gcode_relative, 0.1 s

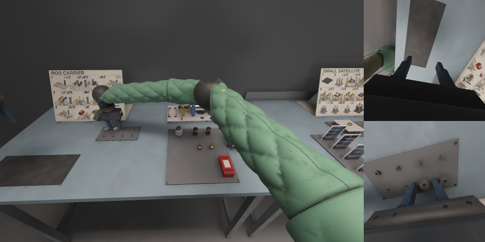R 748 377 17, 0 0 -100, -4 100 0, 41. L 527 638 215, 0 0 -100, 100 6 0, 62. Base. Head 0 38. Camera 148 9 540, 79 -1 -62, 0 -100 1

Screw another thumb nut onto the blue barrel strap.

T1 G91 G1 X0.0 Y0.0 Z0.0 A0.0 B0.0 C0.0 S1.0
